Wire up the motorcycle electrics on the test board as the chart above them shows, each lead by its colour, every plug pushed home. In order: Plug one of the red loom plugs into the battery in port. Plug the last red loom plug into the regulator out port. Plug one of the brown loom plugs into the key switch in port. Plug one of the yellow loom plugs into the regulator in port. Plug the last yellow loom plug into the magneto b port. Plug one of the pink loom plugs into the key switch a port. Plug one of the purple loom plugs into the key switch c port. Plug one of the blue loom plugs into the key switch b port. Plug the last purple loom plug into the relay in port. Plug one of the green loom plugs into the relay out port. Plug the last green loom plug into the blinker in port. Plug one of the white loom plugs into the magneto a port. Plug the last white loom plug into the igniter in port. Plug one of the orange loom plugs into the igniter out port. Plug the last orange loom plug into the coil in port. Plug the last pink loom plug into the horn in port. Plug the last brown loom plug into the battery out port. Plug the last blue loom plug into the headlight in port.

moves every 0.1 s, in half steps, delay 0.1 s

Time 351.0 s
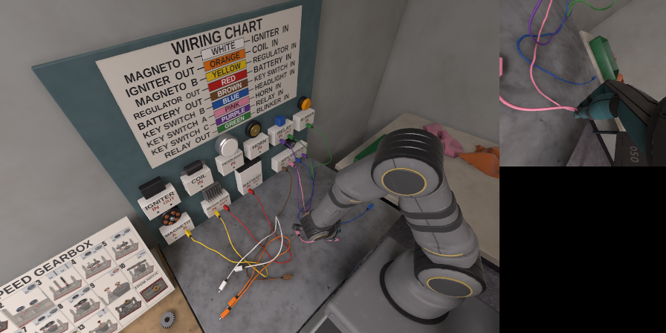C543 R557683351520597486565498576000t512537605i514544606m505538553e555565319

R512526492e483516512
hold
hold
hold
hold
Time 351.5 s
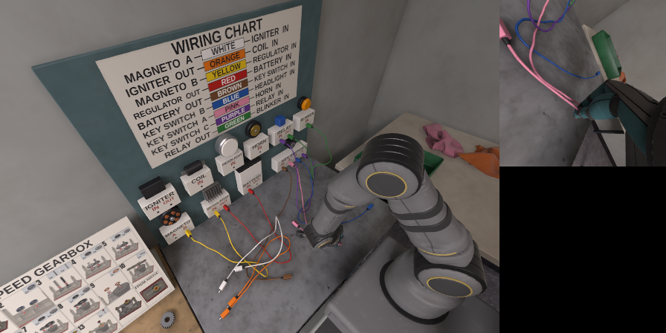C543 R559689349520597486566498576000t512537605i514544606m505538553e552568320

hold
hold
Rt504528487i506472484
Rt502511495i502487494m500499504
Rt501492499i500506499m500498506
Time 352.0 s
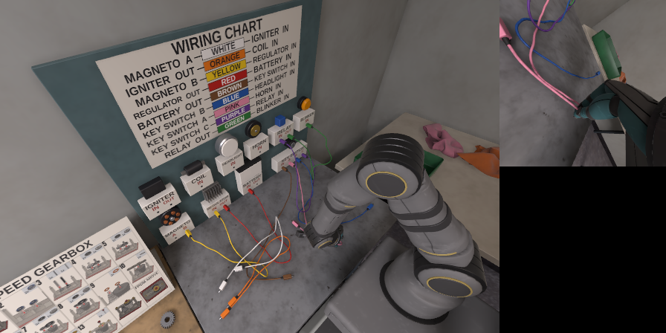C543 R559689349520597485566498576000t512537605i514544606m505538553e552568321

Rt501487500i499514501m500499505
Rt501486499i498516500m500501504
Rt501486499i499513500m500501503
Rt500494499i499504499m500500502
Rt500498500i500499500m500500502
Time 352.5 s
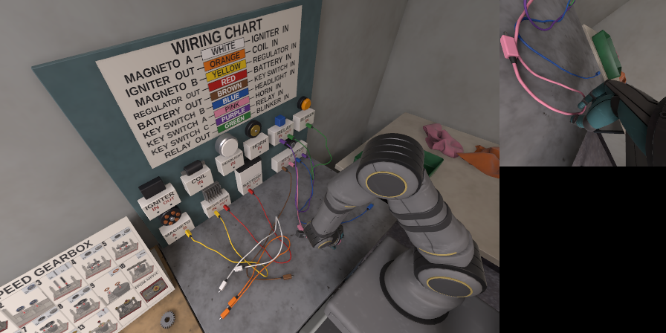C543 R559689349520597485566498576011t513524604i513557605m505537560e552568321

R497492505i500498500
R490480514m500500502
R482462521
R477446527
R475434527
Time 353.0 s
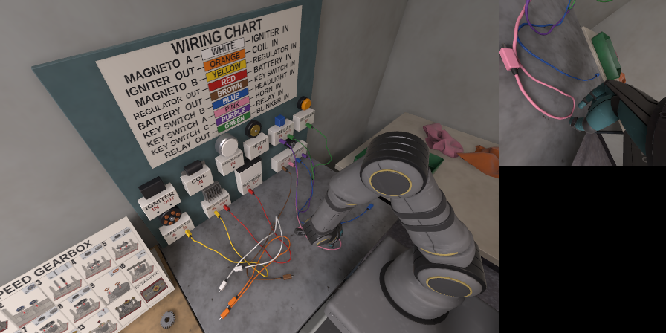C543 R558686350520597485565498576013t513522604i513557605m505537562e554566320

R470426529500502500500
R465426528500506500500
R463434527498512501500
R464444525497514499500
R468456523497514499500
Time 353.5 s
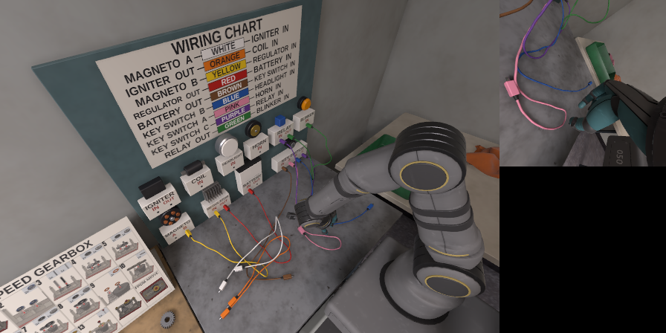C543 R551672356519597485567498574013t513522604i513557605m505537563e562561317

R474468517
hold
R494492506500502500500
hold
R501500502
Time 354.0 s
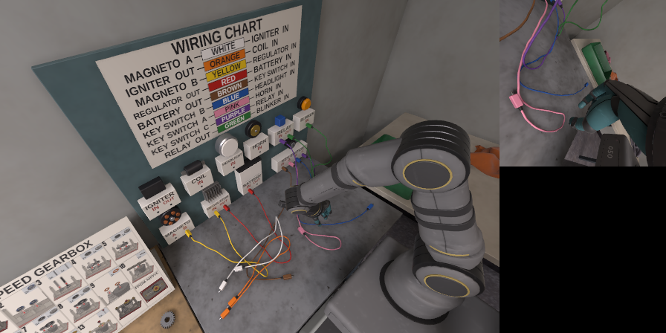C543 R547666359518597483572499570013t513522604i513557605m505537563e563560318

hold
B500501500
B500509500
B500523500
B500538499
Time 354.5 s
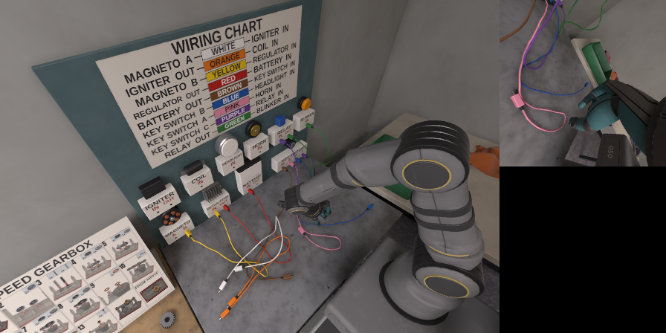C543 R546666358518597483572499569013t513522604i513557605m505537563e562561317

B500550499
B500557499
B500557499
B500551499
B500540499
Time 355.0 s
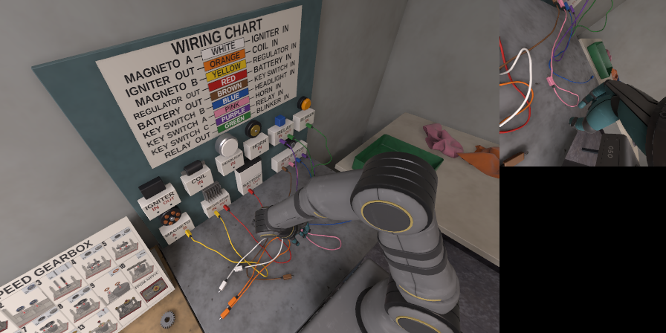C543 R524666341518597483572498569013t513522604i513557605m505537563e542561302

B500525500
hold
hold
hold
hold
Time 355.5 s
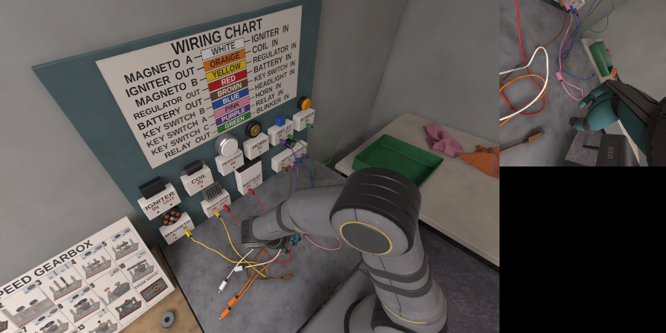C543 R518666336518597483572499569013t513522604i513557605m505537563e533561295

hold
hold
hold
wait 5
R487500504
R473502509
